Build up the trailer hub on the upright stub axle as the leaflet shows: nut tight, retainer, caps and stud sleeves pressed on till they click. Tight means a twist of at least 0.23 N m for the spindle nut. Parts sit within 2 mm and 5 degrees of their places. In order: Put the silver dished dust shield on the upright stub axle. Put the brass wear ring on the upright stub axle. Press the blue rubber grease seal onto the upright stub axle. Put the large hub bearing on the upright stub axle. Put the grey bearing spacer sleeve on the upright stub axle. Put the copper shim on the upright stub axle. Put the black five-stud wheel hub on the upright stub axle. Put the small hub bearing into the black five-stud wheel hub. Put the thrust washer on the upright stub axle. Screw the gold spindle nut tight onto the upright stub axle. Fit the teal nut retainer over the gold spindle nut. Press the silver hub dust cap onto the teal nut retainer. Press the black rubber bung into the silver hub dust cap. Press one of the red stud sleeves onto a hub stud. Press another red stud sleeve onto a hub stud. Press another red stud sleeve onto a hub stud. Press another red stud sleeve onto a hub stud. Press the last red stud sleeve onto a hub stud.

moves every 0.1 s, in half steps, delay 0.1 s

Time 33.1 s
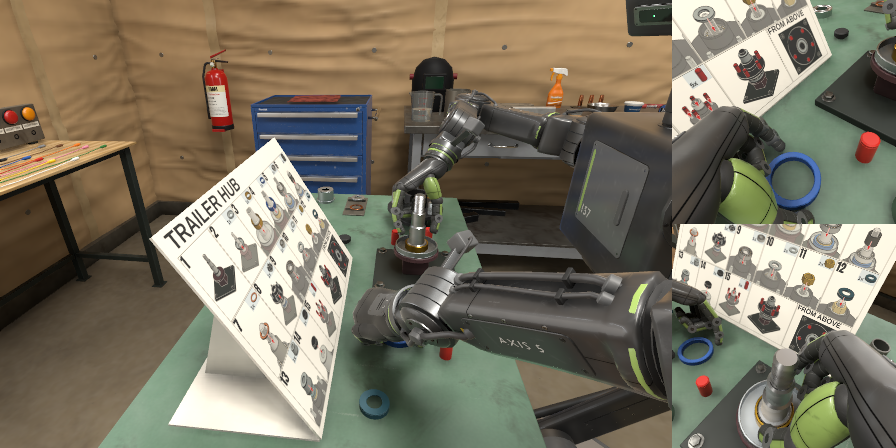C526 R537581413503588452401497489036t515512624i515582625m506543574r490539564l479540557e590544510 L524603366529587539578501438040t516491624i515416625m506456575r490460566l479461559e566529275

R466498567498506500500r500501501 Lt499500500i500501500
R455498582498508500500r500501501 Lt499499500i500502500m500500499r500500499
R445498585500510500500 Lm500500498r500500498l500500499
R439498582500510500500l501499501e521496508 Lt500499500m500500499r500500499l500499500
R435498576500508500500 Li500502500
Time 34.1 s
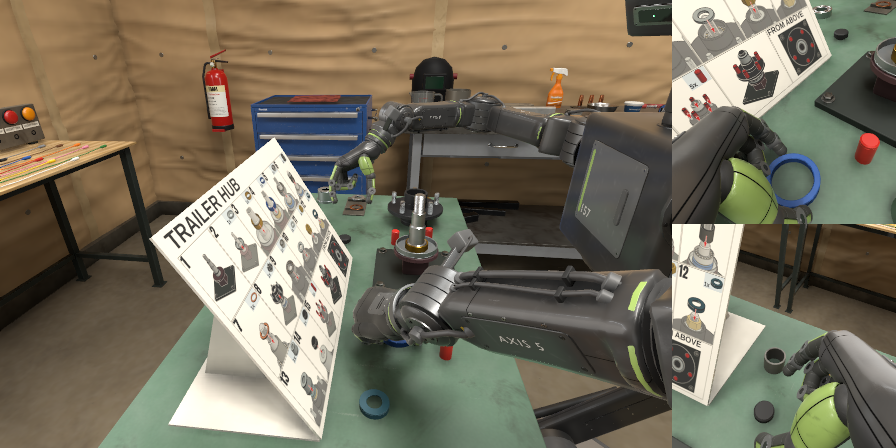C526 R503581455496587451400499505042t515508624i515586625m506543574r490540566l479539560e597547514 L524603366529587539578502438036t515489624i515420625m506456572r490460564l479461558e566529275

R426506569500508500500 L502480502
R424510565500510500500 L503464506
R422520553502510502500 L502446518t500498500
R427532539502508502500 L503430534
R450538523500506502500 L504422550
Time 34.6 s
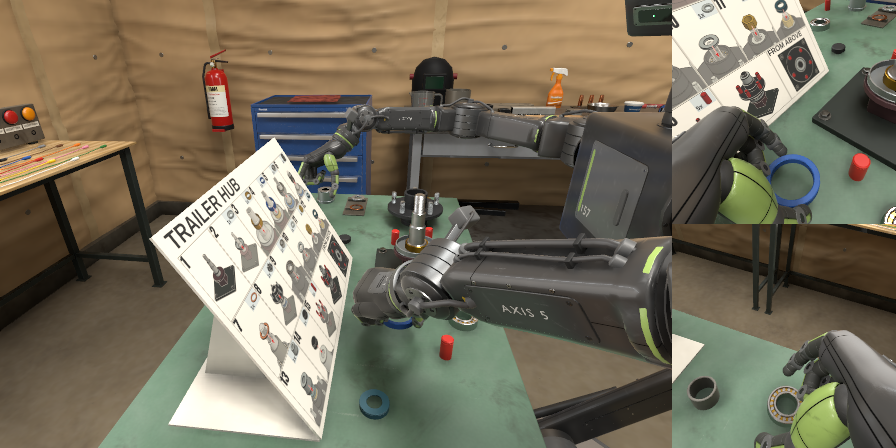C526 R482586470493587452401499512042t515508624i515586625m506543574r490540566l479539560e585550507 L524592370529587539578501438035t515488624i515420625m506456572r490460564l478461558e567523277

R473536512500504502500e478512484 L505418560
R490520505 L508416564
R500502500 L508416564
L508420564502498500500
L510422563e494460545
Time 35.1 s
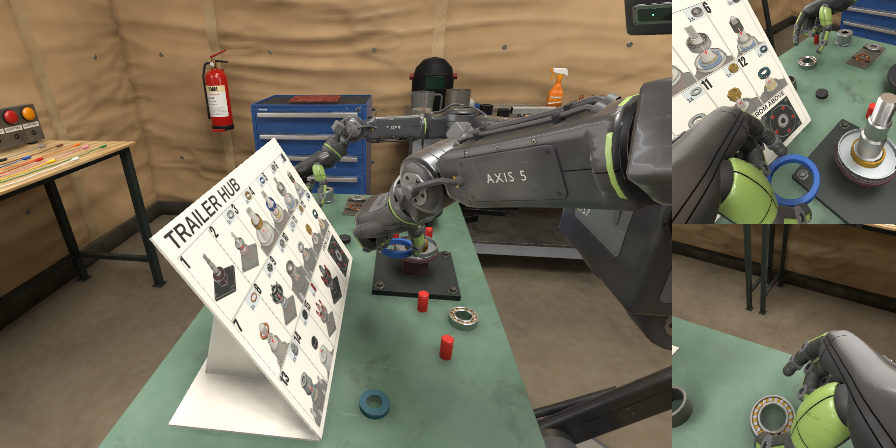C526 R478592472492587452401499514042t515508624i515586625m506543574r490540566l479539560e582552505 L525570388529587539579501438034t515488624i515420625m506456572r490460564l478461558e565507289

L520430568e490472543
L531442574e486480543
L540462571m500500501e486482543
L548484562r500500501e488482541
L542498544e482498528
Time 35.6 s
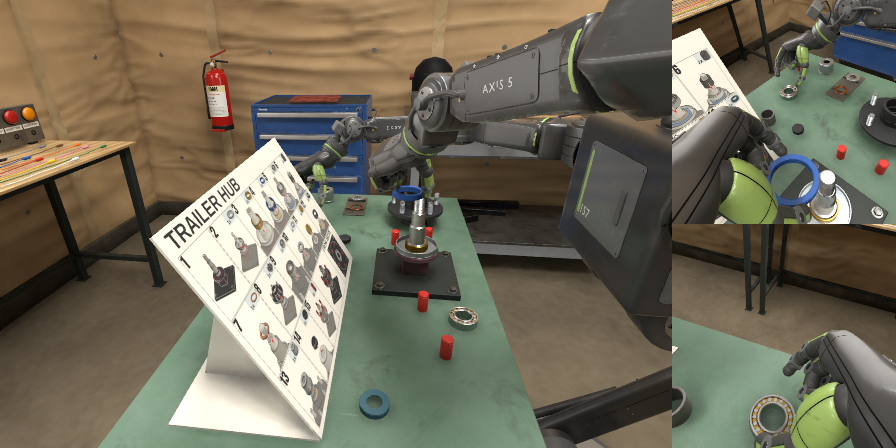C526 R478592472492587452401499514042t515508624i515586625m506543574r490540566l479539560e582552505 L534558407529588539579501438034t515488624i515421625m506456573r490460564l478461558e562500301

L529504528e475518512
L513504511e480520504
Le492510501
L502498498
hold
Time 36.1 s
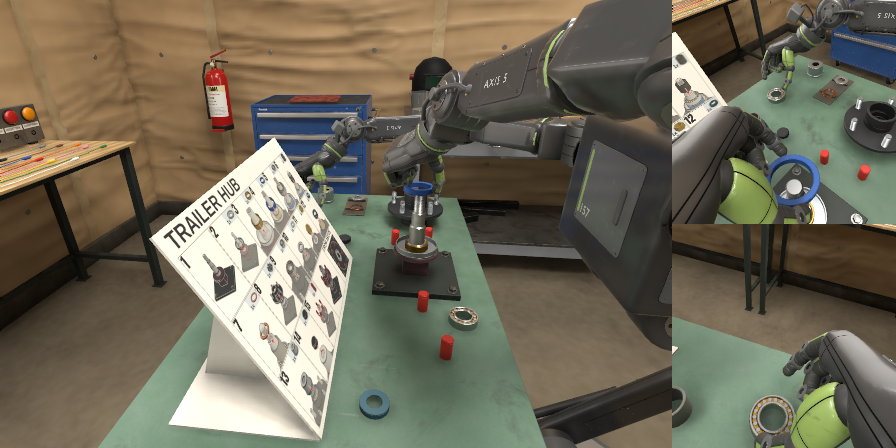C526 R478592472492587452401499514042t515508624i515586625m506543574r490540566l479539560e582552505 L538559411529587539579502438034t515488624i515421625m506456573r490460565l478461558e559503303

hold
hold
L502498496
R502496496
hold
hold
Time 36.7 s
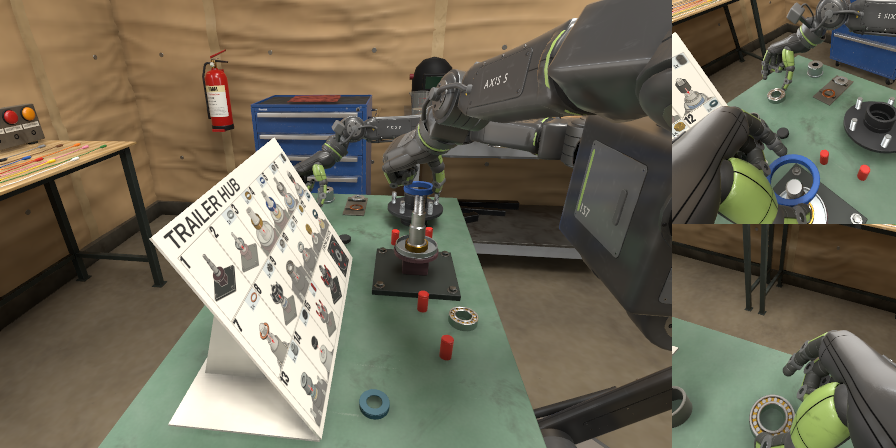C526 R478591472492587452401499514042t515508624i515586625m506543574r490540566l479539560e582552505 L538558411529587539579502438034t515488624i515421625m506456573r490460565l478461558e559503302

hold
L504516498
L506534497e488512503
L506554499e476528504
R500498498 L504568498e468538505
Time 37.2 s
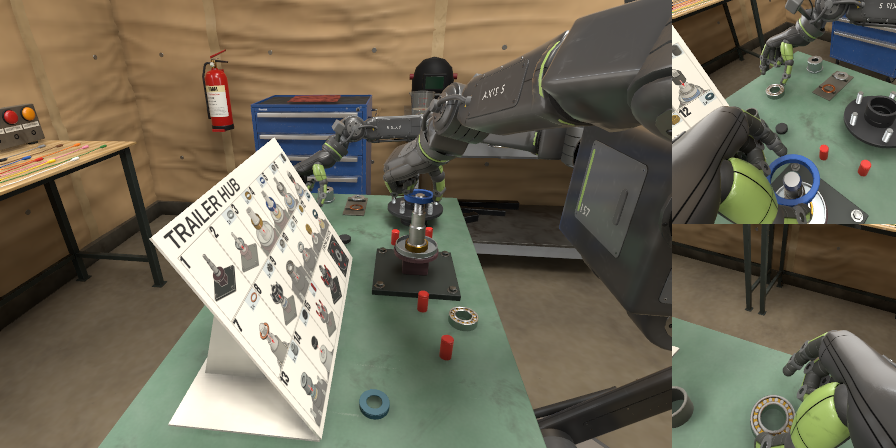C526 R478591472492587452401499514042t515508624i515586625m506543574r490540566l479539560e582552505 L538566411529587539579502438034t515488624i515420625m506456573r490460565l478461558e557506303

L502576498e466544503
L502574498t500499500e466548505
L502560498e472544504
L502542498e482532504
L502528498t500498500i500502500e488522503
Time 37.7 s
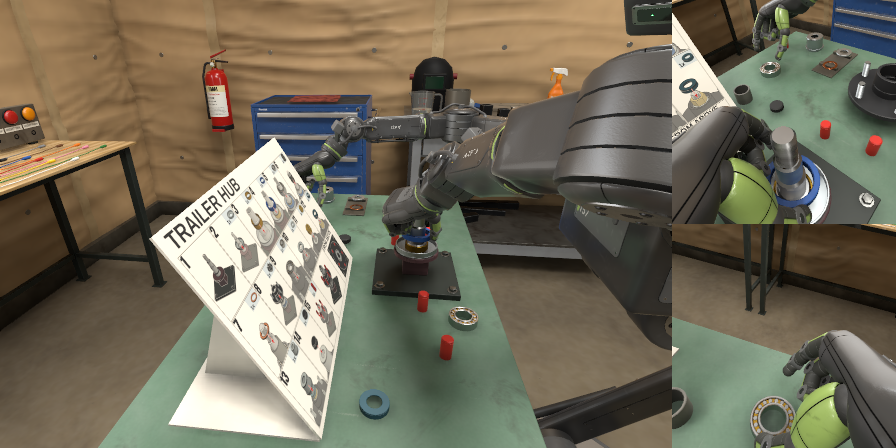C526 R478592472492587452401499514042t515508624i515586625m506543574r490540566l479539560e582552505 L538584411529587539579502438036t515489624i515420625m506456573r490460565l478461558e549517304

L504518498m500500499r500500499e492516503
L502506498e496508500
hold
Li500503500
hold
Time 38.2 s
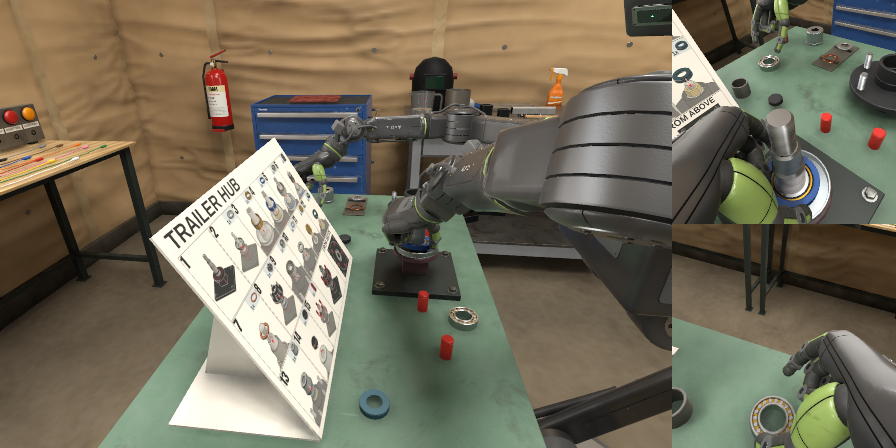C526 R478591472492587452401499514042t515508624i515586625m506543574r490540566l479539560e582552505 L538586411529587539579502438036t515488624i515419626m506456572r490460564l478461558e548519304

L502500498i500502500
Lt500499500i500501500
Lt500501500i500499500
Lt500504500i500497500
hold
Li500497500
hold
Lt499505500i500496500
Li500495500
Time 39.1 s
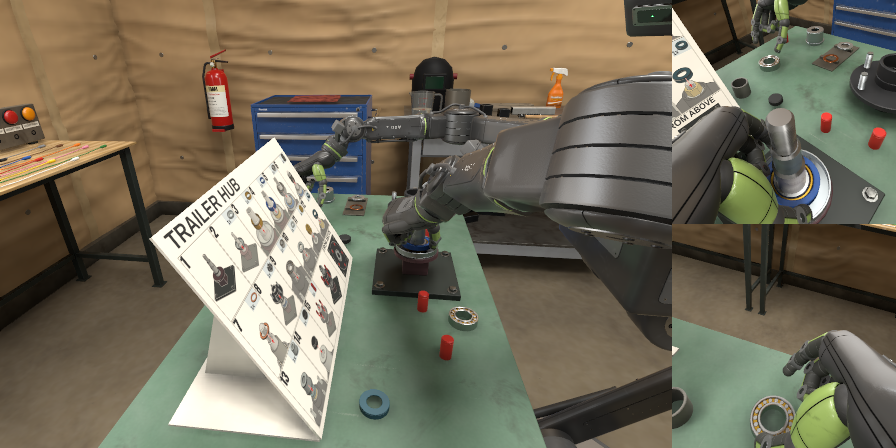C526 R478591472492587452401499514042t515508624i515586625m506543574r490540566l479539560e582552505 L538586411529587539579502438036t516489624i515419626m506456572r490460564l478461558e548519304

Lt499506500
Lt499507500i500494500
hold
Lt499508500i500493500
Lt499509500
Li500492499
Lt499510499
hold
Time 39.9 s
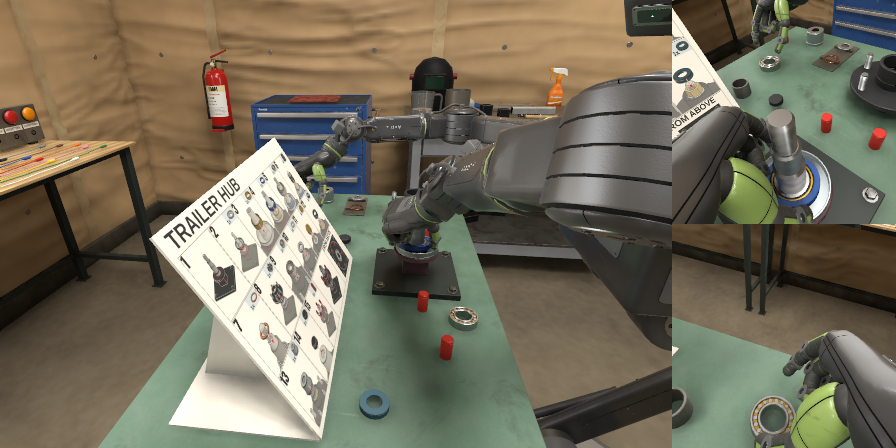C526 R478592472492587452401499514042t515508624i515586625m506543574r490540566l479539560e582552505 L538586411529587539579502438041t516490625i515412625m506456572r490460564l478461558e548519304

Lt498510499i500502500
L506498497i500504501
L506488497i500504501
L506478495
L504482498t500501500m500500501
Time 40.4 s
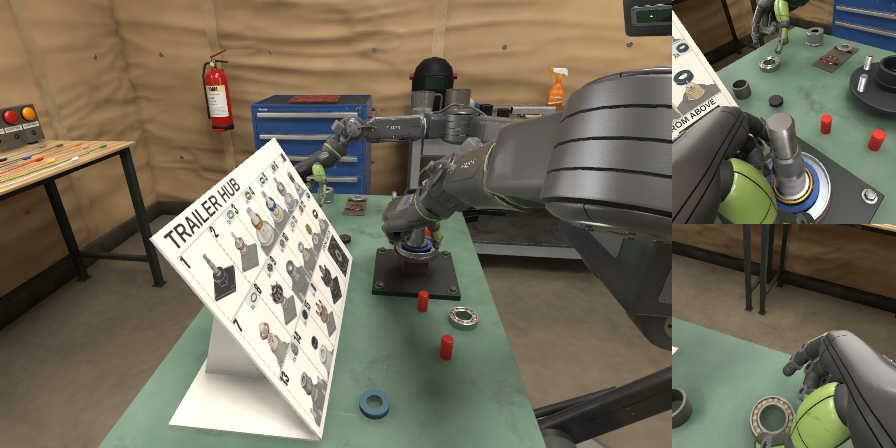C526 R478591472492587452401499514042t515508624i515586625m506543574r490540566l479539560e582552505 L539584410529587539579502438048t514499624i515415626m506456572r490460564l478461558e549517304

Lt501494501r500500501l500500501
Lt501493501
L500498498m500500501r500500501
Lt500497500r500500501
R504500498 L502494498
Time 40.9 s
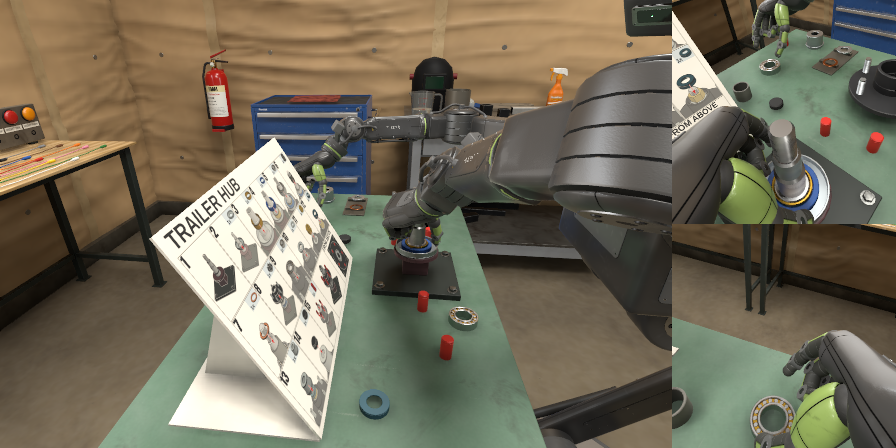C526 R478591472492587452401499514042t515508624i515586625m506543574r490540566l479539560e582552505 L538583411529587539579502438041t515492625i515415626m506456574r490460566l478461559e549516304

R504512498 L500478496
R504528498 L495462490
R504538496 L484452475
R504540496502502500500 L470450459e522502456
R502532496 L461452447e519520448
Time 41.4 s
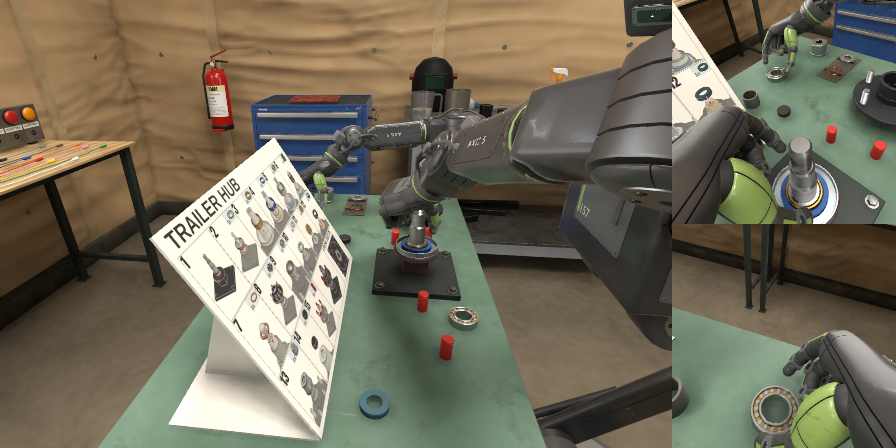C526 R478600472492587452401499515042t515508624i515586625m506543574r490540566l479539560e582555505 L534574406529587539579502438040t515491625i515415626m506456574r490460566l478461559e554513298

R502522498 L461458443e518528450
R502510498 L467466451
L477474464
L488484481
hold
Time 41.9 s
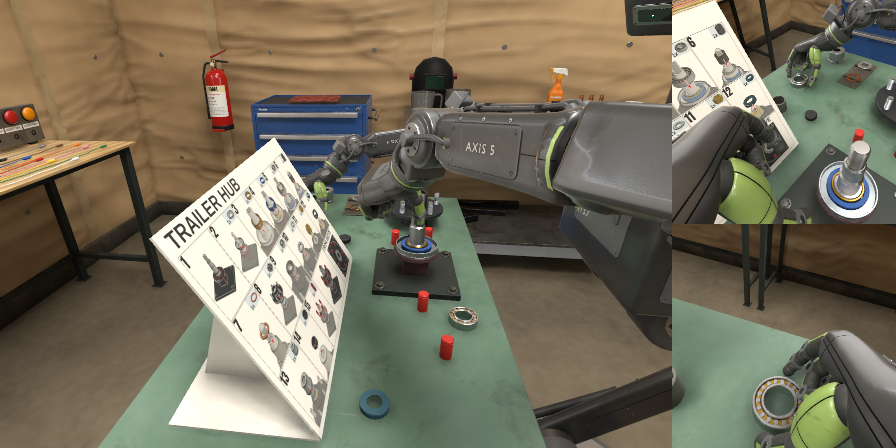C526 R478603471492588453401499515042t515508624i515586625m506543574r490540566l479539560e582556505 L526565395529587539579502438040t515491625i515415626m506456574r490460566l478461559e558518289

hold
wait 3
Lt500501500i500499500m500500501
Lt500505501i502493501m499499512
R502498500 Lt500512500i505488500m499486534
Lt500517498i506483498m499463546
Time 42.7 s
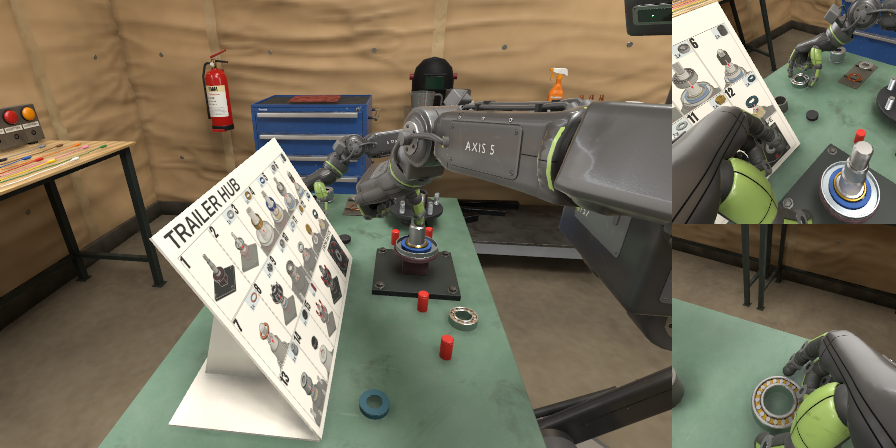C526 R478603472492588453401499515042t515508624i515586625m506543574r490540566l479539560e582556505 L526566395529587539579502438050t515497625i517408627m505455590r490460566l478461559e558518289

Lt500515497i506488498m501443536
Lt500510498i504492499m501458517
Li502496500m501474502
Lm501489499
hold
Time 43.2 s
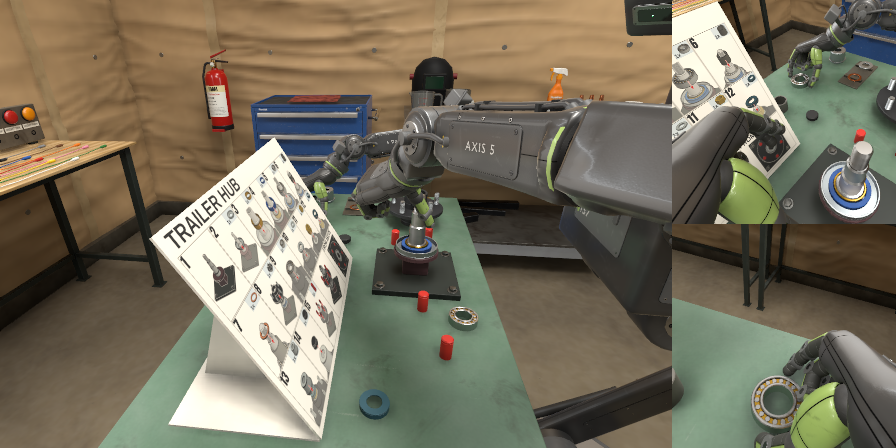C526 R478603472492588453401499515042t515508624i515586625m506543574r490540566l479539560e582557505 L526566395529587539579502438096t515512623i524395625m506397625r490460566l478461559e558518289

Lm500497500
hold
Rt500504500i500495500 Lt500494501i500503500m500504500
Rt500505500i500494500 L511506491497508506500t500483502i500512501m500512500
Rt500505500i500494500 L524516482493520513500t500484501i500510500m500512500e509498491
Rt500504500i500495500 L534522477491526515500t500487500i500507499m500512500e511500487
